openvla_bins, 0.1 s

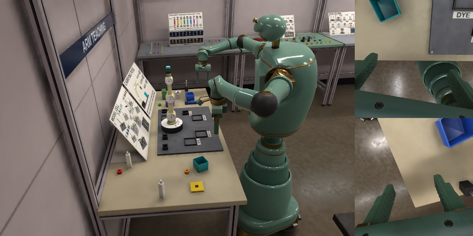R 193 -288 1991, 4 87 49, -100 1 6, 62. L 193 35 1282, 5 87 49, 17 -49 85, 110. Base. Camera 1727, -5 -87 -50

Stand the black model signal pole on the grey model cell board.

128 128 128 128 128 128 144 128 128 128 128 128 128 255 137 123 128
